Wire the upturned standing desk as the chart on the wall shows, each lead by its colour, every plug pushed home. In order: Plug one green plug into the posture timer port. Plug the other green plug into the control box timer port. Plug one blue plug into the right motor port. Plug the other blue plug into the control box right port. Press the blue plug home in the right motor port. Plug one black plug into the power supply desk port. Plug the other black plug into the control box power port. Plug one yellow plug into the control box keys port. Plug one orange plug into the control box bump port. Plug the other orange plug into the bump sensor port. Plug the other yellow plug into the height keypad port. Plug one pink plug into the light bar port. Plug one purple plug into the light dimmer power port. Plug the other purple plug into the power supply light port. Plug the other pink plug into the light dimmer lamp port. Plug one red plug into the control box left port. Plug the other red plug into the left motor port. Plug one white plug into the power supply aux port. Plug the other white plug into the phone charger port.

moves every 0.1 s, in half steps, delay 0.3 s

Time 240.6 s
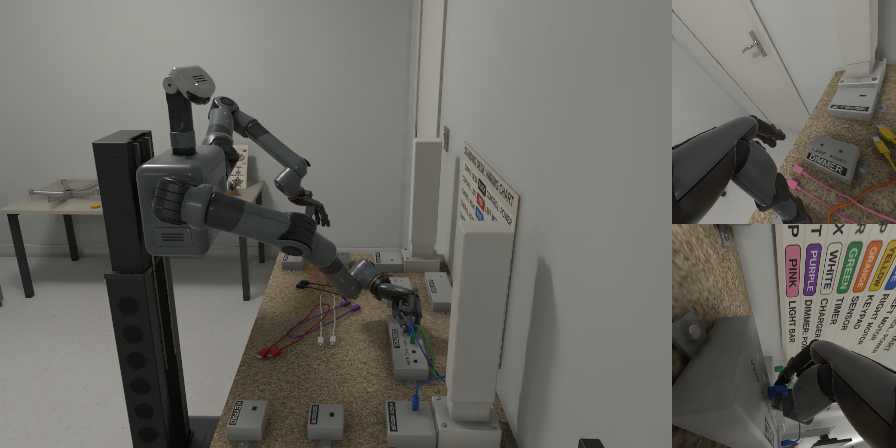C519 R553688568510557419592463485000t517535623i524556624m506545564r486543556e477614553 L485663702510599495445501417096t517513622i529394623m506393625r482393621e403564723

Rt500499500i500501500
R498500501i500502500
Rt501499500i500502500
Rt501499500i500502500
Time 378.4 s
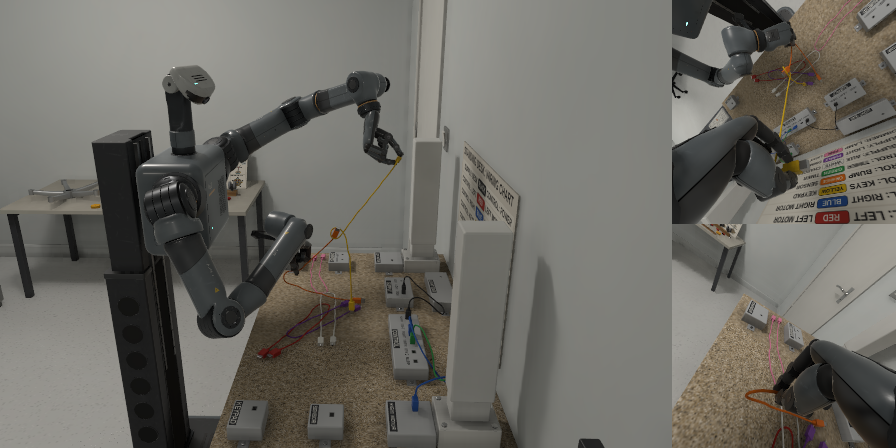C519 R470674632506600503537495593000t516541623i524549625m506545564r486543556e433659531 L542581616580556478560429536004t519468623i525441625m506455563r486457556e468560692

hold
hold
hold
hold
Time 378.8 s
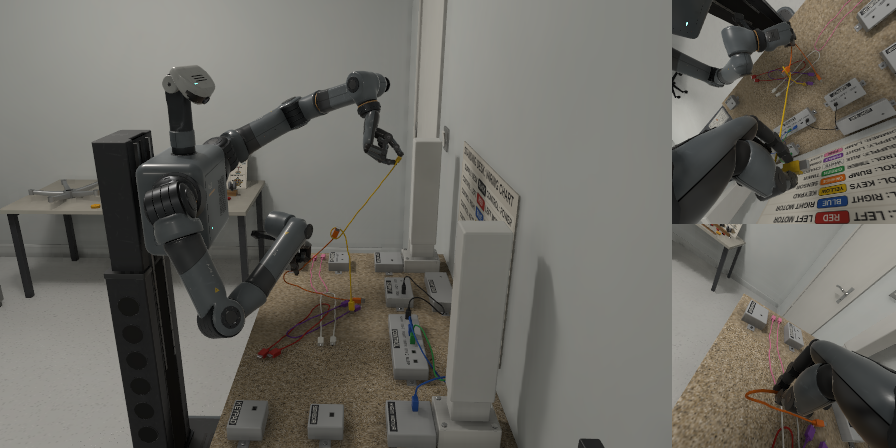C519 R470674632506600503537495593000t516541623i524549625m506545564r486543556e433659531 L542581616580556478560429536004t519468624i525441625m506455563r486457556e468560692

hold
hold
hold
hold
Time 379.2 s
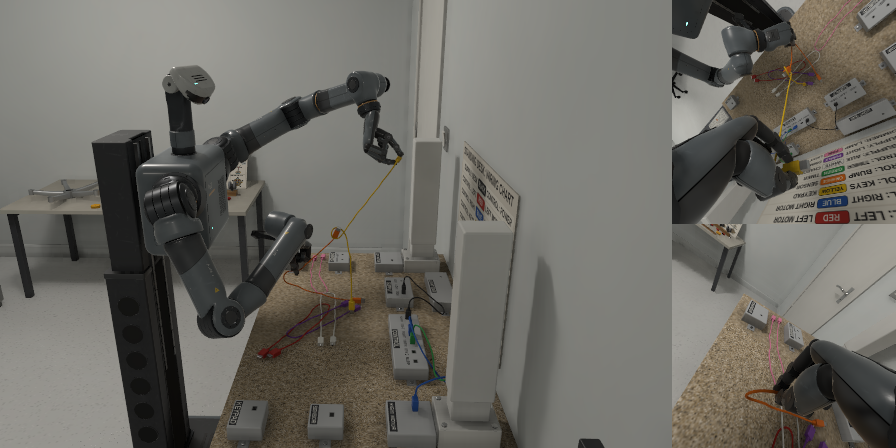C519 R470674632506600503537495593000t516541623i524549625m506545564r486543556e433659531 L542581616580556478560429536004t519468624i525441625m506455563r486457556e468560692

hold
hold
hold
hold
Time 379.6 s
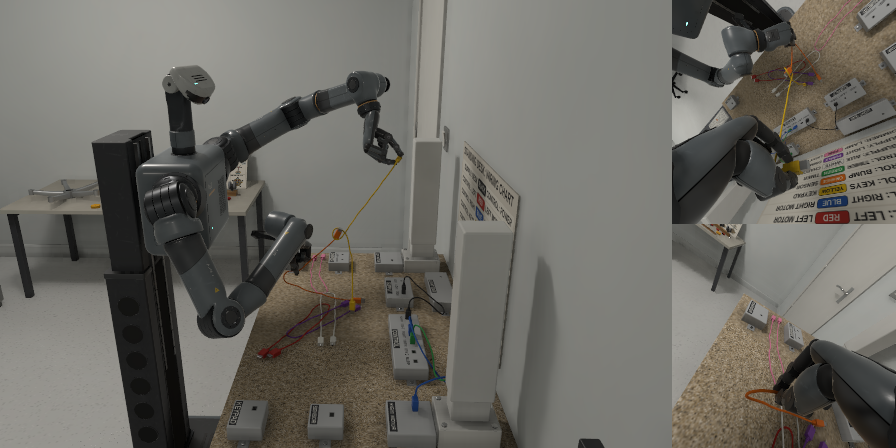C519 R470674632506600503537495593000t516541623i524549625m506545564r486543556e433659531 L542581616580556478560429536004t519468624i525441625m506455563r486457556e468560692

hold
hold
hold
hold
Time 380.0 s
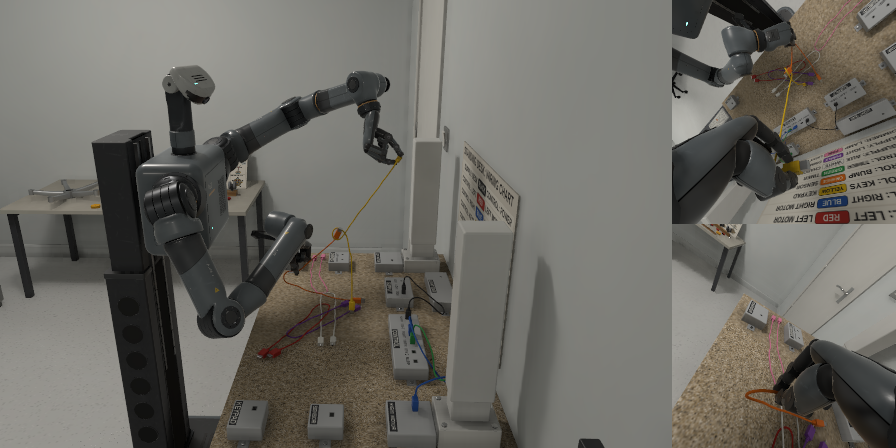C519 R470674632506600503537495593000t516541623i524549625m506545564r486543556e433659531 L542581616580556478560429536004t519468624i525441625m506455563r486457556e468560692

hold
hold
hold
hold
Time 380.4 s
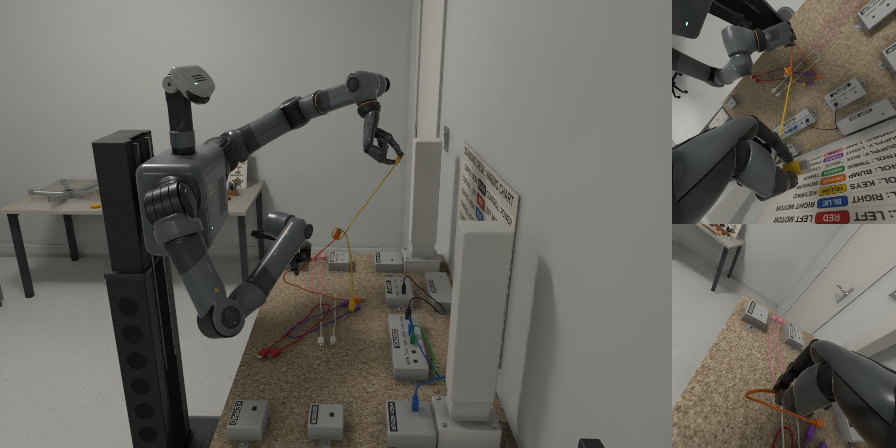C519 R470674632506600503537495593000t516541623i524549625m506545564r486543556e433659531 L542581616580556478560429536004t519468624i525441625m506455563r486457556e468560692

L499496498
L498492494498498501500
L495488491
L493486488
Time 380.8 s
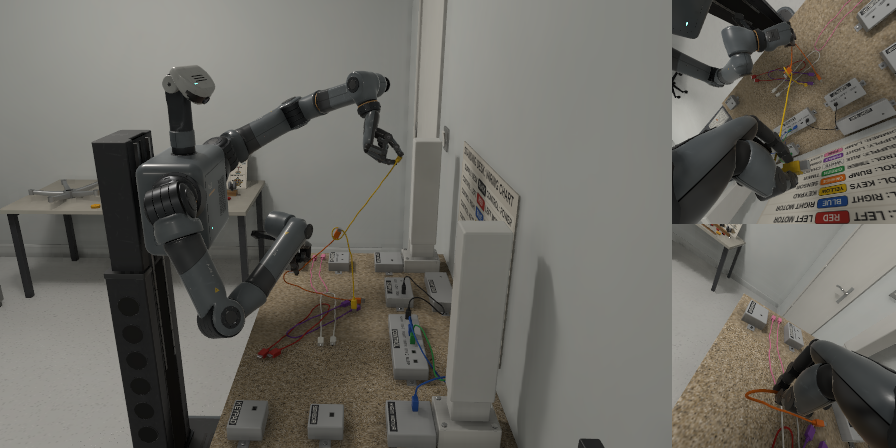C519 R470674632506600503537495593000t516541623i524549625m506545564r486543556e433659531 L542581616580556478560429536004t519468624i525441625m506455563r486457556e468560692

L492482486498498501500
L494480485t502488497i499512496
L494478485498498501500t503486496i499514495
L494478485498498501500t503484495i498516494
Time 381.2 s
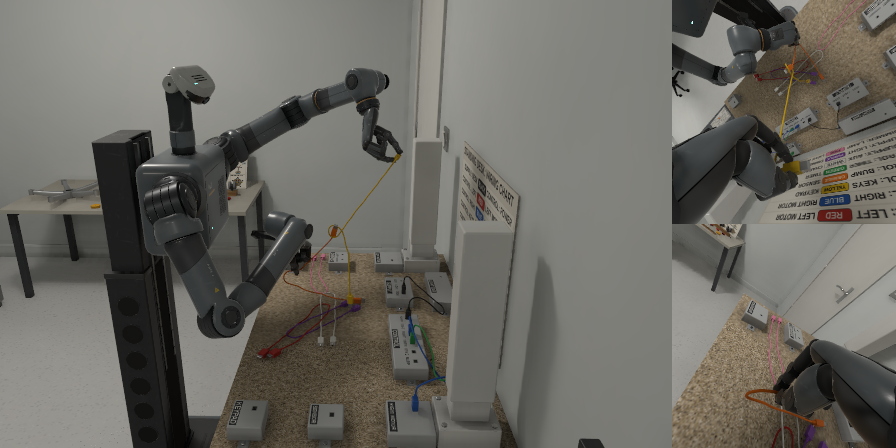C519 R470674632506600503537495593000t516541623i524549625m506545564r486543556e433659531 L541579614580556478560429537004t519468624i525441625m506455563r486457556e468560691

L494478483498496501500t504483494i498519492
L494478483t505482494i498521491
L492482486499498503500t504484495i498519493
L492482486499498503500t504490497i499513495
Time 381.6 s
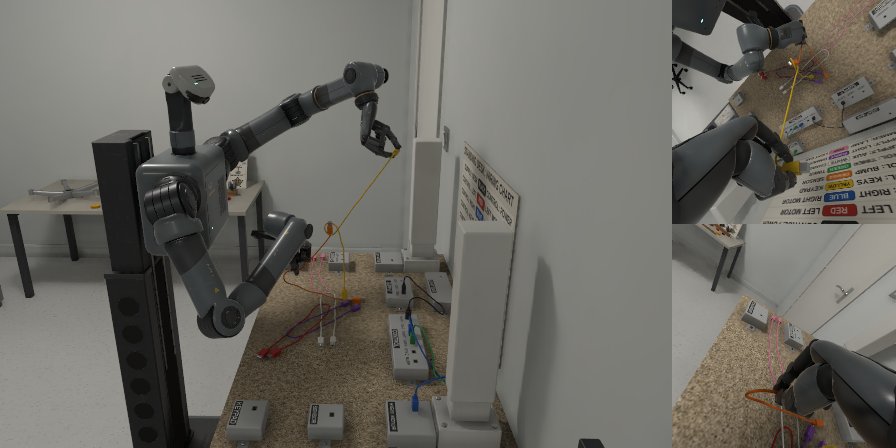C519 R470674632506600503537495593000t516541623i524549625m506545564r486543556e433659531 L540575612580556479560430539003t517467624i525440625m506455563r486457556e469558688

L492480484498498501500t503492497i499511496
L492480484498498501500t503491498
L492480486t502490497i499510496
L494480485500498500500
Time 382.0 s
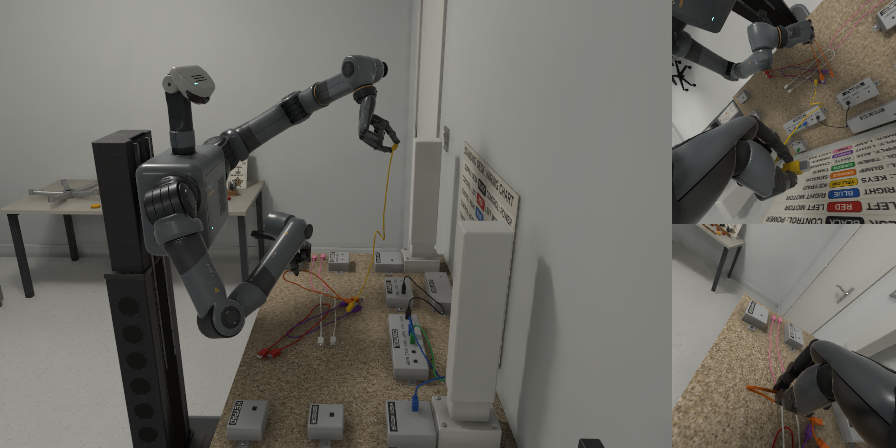C519 R469674632506600503536495593000t516541623i524549625m506545564r486543556e433659531 L538570608579557480560431541003t519468624i525441625m506455563r486457556e469555685

L494480485498496501500
L494480485
L492480486
L493482488498498501500
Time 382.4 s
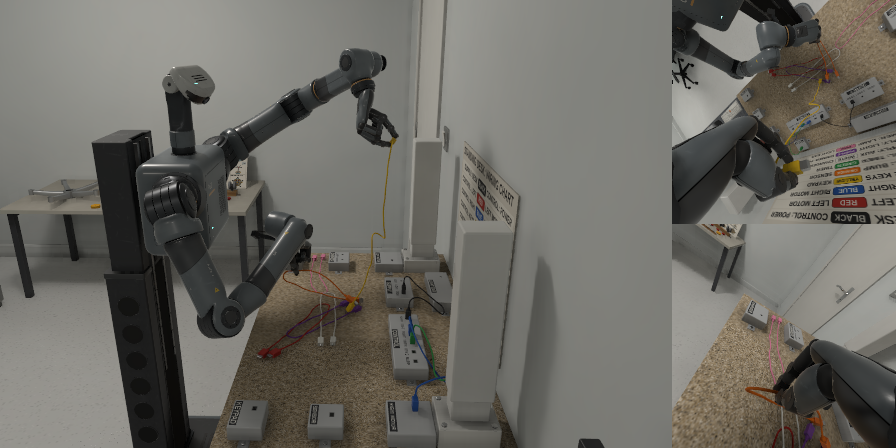C519 R469674632506600503536495593000t516541623i524549625m506545564r486543556e433659531 L536566605579558481560432542004t519469624i525441625m506455563r486457556e470553682

L496486491
L498490494
L499494496
hold
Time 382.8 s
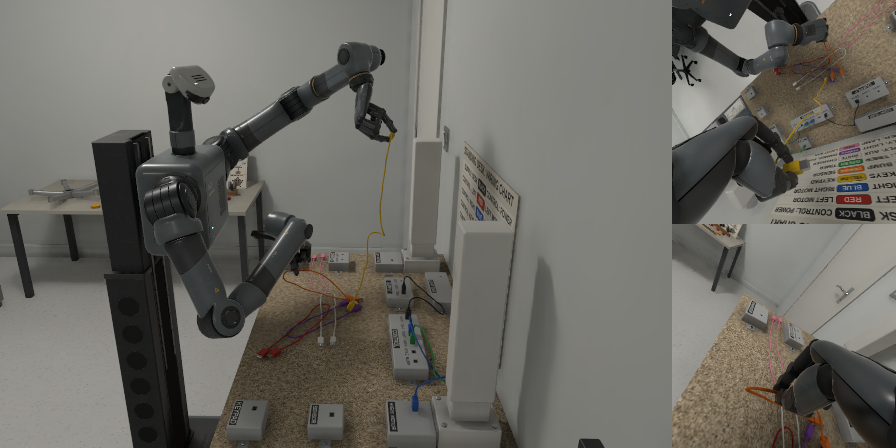C519 R469674632506600503536495593000t516541623i524549625m506545564r486543556e433659531 L535562602579558481559433544004t519469624i525441625m506455563r486457556e470551679

hold
hold
hold
hold
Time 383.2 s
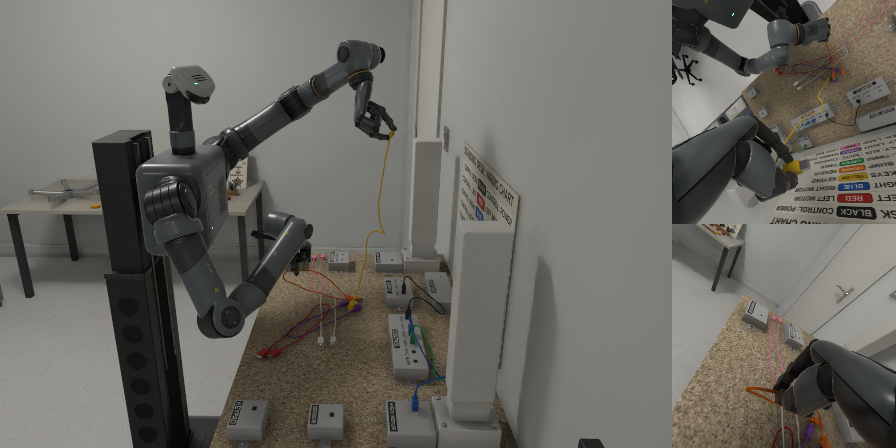C519 R470674632506600503536495593000t516541623i524549625m506545564r486543556e433659531 L535561601579558481559433544004t519469624i525441625m506455563r486457556e470551678

hold
hold
hold
hold
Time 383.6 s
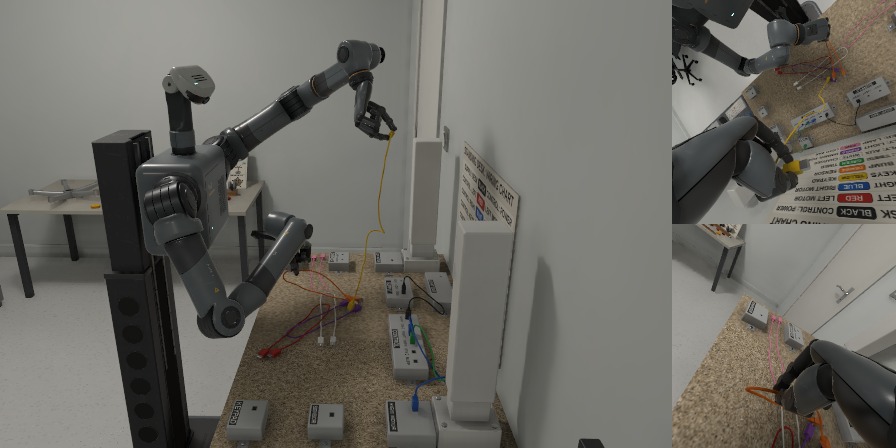C519 R470674632506600503536495593000t516541623i524549625m506545564r486543556e433659531 L535561601579558481559433544004t519469624i525441625m506455563r486457556e470551678

hold
hold
hold
hold
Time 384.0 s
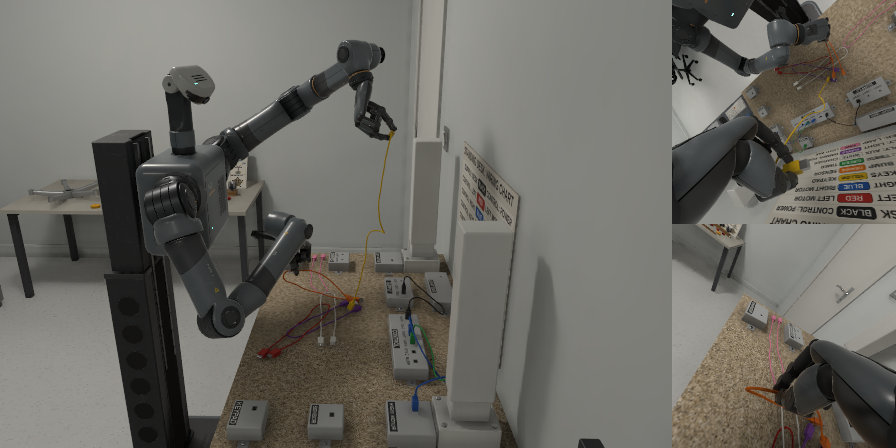C519 R470674632506600503536495593000t516541623i524549625m506545564r486543556e433659531 L535561601579558481559433544004t519469624i525442625m506455563r486457556e470551678

hold
hold
hold
hold
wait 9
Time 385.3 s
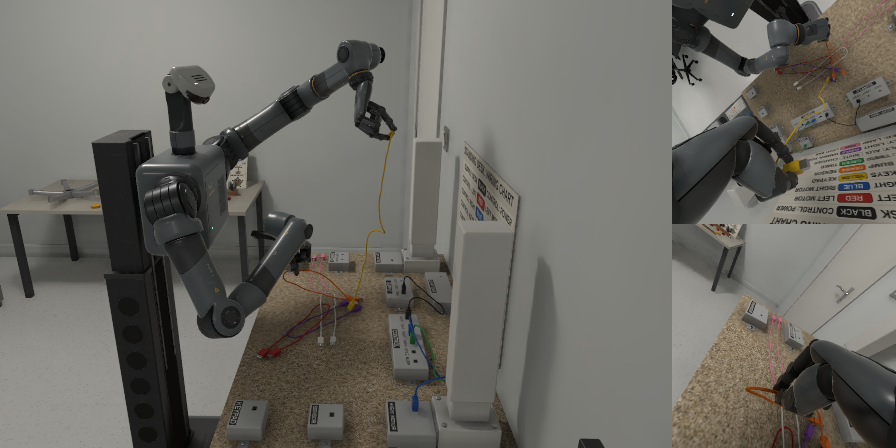C519 R469674632506600503536495593000t516541623i524549625m506545564r486543556e433659531 L535561601579558481559433544004t519469624i525442625m506455563r486457556e470551678

hold
hold
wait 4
R500488500500502500500e494504507 L503494501501500502500t501490498i499509497
R499472498502502499500 L507486502
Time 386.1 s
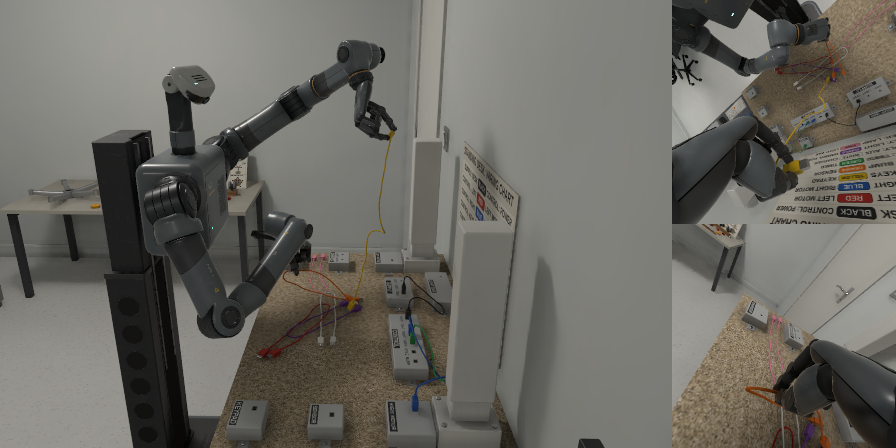C519 R470674632506600503536495593000t516541623i524549625m506545564r486543556e433659531 L535561601579558481559433544004t519469624i525442625m506455563r486457556e470551678

R501458497504502500500e498504516 L509476501502498499500
R505448496504504500500 L510468503
R505436492504504500500e503502525 L512462504500498500500
R506428487504504500500 L514462509503498501500
R506428483506504500500e507500523 L515466518
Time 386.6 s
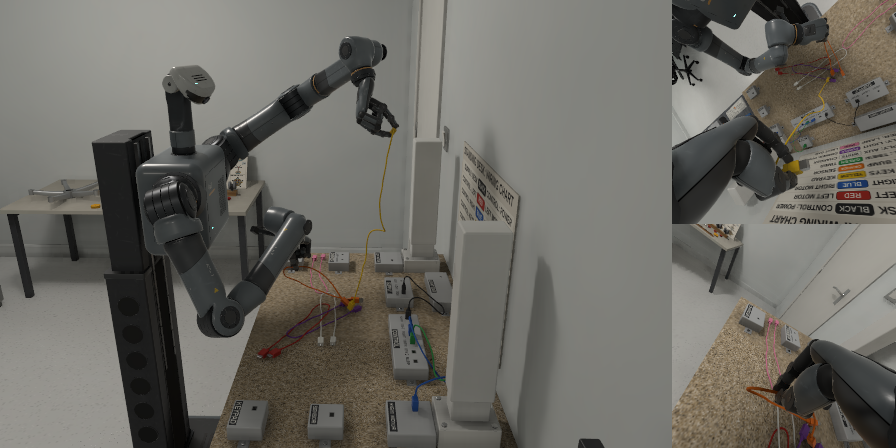C519 R470669632506600504538494592000t516541623i524549625m506545564r486543556e432660533 L536558601579558482560433544004t518468624i525441625m506455563r486457556e470550676

R506432476506504500500 L511470524
R507436467504504500500e506498510 L508478531502498499500
R506440459504502500500 L504482537503498497500
R507444452504502500500 L501490542
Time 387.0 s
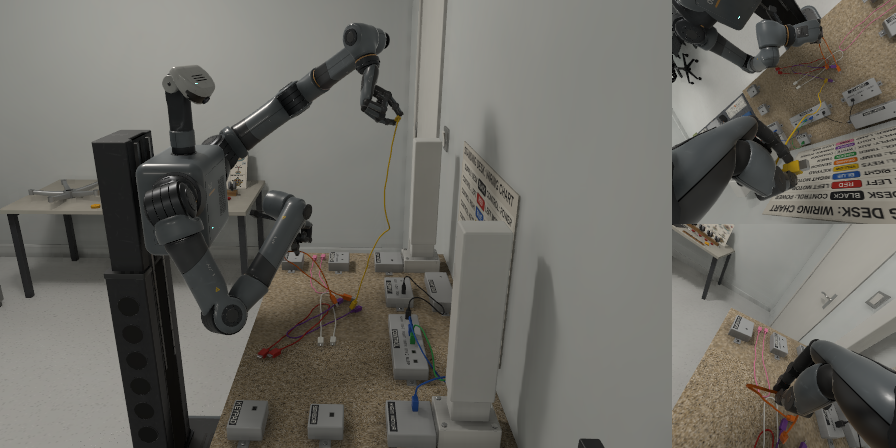C519 R471656630506600508540491591000t516541623i524549625m506545564r486543556e434660537 L539551603579559484559433544004t518468624i525441625m506455563r486457556e470547671

R509450445504502499500 L499494543502502499500
R511458440502502499500e515492473 L498498544502502499500
R510466436503500501500 L496500545
R510470432 L494500545502500499500
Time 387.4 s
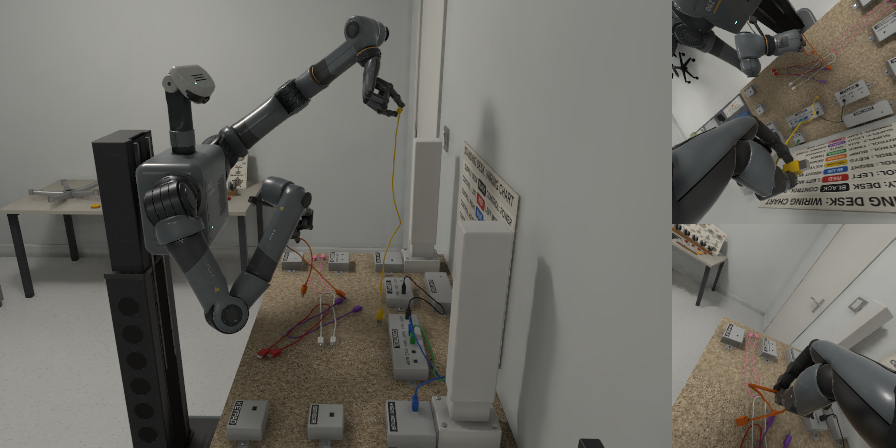C519 R472641621506599513542486589000t516541623i524549625m506545564r486543556e435659538 L540547611580558485558431543004t518468624i525441625m506455563r486457556e468545673

R510474432e502490461 L493500543504502499500
R509478430500500500500 L493502543
R509482430 L492504542502502499500
R511484429 L491504542502502499500
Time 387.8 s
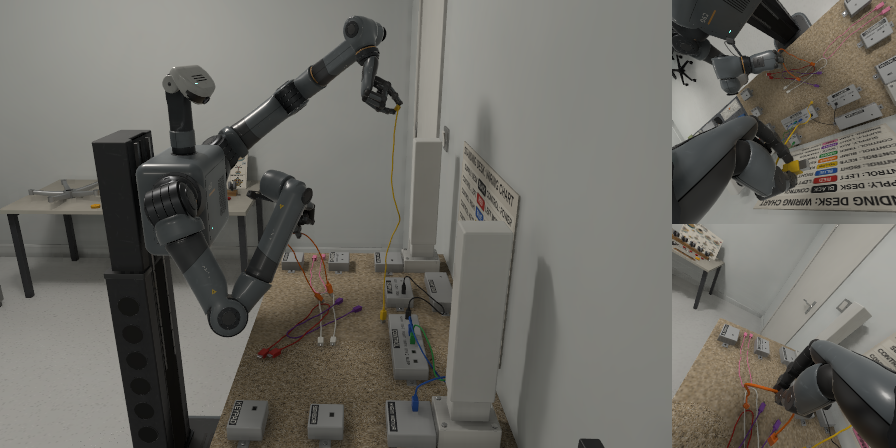C519 R474633608506599515543484589000t516541623i524549625m506545564r486543556e436658532 L540546621580558485558430542004t518468624i525441625m506455563r486457556e466547680

R511486429498498501500 L491504544502502499500
R511490427e492484447 L491504544502502499500
R512494427498496501500e488472423 L491504542502502499500
R512494427498496501500e484470425 L488502541502502499500
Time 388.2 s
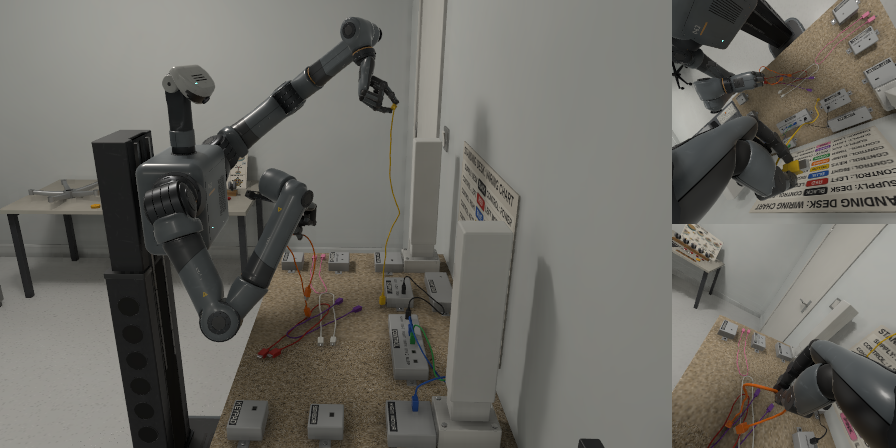C519 R476629592506599516543483589000t516541623i524549625m506545564r486543556e435656525 L538547630581557484558429540004t518468624i525441625m506455563r486457556e464548687

R512496427498498501500e477470434 L488500541502502499500
R511498429496498501500e473472440 L489502543501502497500
R512498431496496501500e470468443 L489502543501502497500
R509502430496496501500e467468446 L489502543502502499500
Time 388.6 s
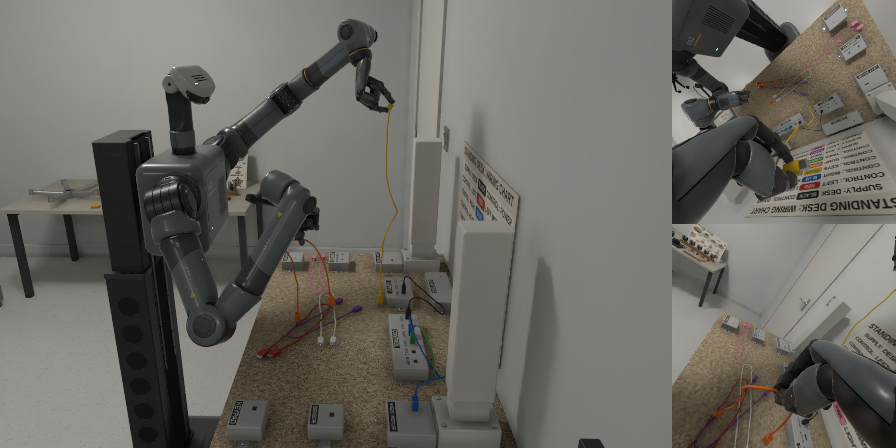C519 R478627579506599515541484590000t516541623i524549625m506545564r486543556e432652511 L537548639581556484558428538004t518468624i525441625m506455563r486457556e460550694

R511504427496496501500e463468450 L489504543502502499500
R510506425496496501500e463468454 L491504542502504499500
R510506425496496500500 L489502543502504499500
R511508427494496500500e469470465 L489502543502502499500
